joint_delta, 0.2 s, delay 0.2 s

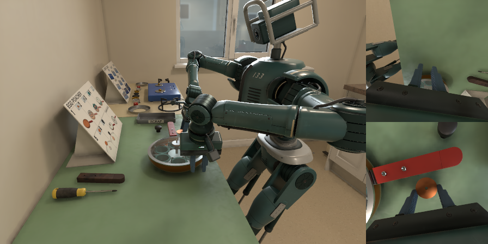R joints 105 48 -123 131 -112 66 -92, 375 -177 32, 24 0 -97, 0 -100 0, 49. L joints 116 74 -114 111 -70 80 -61, 399 309 134, -2 -26 -97, 100 -9 0, 22. Torso joints 380. Base. Camera 522 859 514, -13 -91 -38, -99 14 0

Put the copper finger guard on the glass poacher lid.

R531513519522542523490491 B500500500
